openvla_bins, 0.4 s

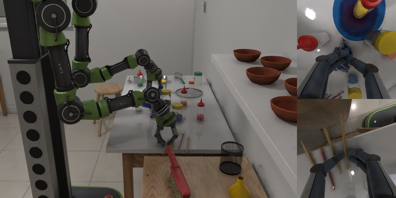R 80 197 1419, 1 93 37, -97 -8 24, 10, tips 0 -15 145, 12 11 146, -12 13 146. L 35 -26 1768, 1 93 37, 91 -17 38, 0, tips 0 2 141, 12 -3 143, -12 -7 145. Base. Camera 728, -1 -93 -37

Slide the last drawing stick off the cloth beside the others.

128 126 127 128 128 128 23 128 128 128 128 129 128 128 129 128 128 128 127 128 128 128 0 128 128 128 128 128 128 128 128 128 128 128 128
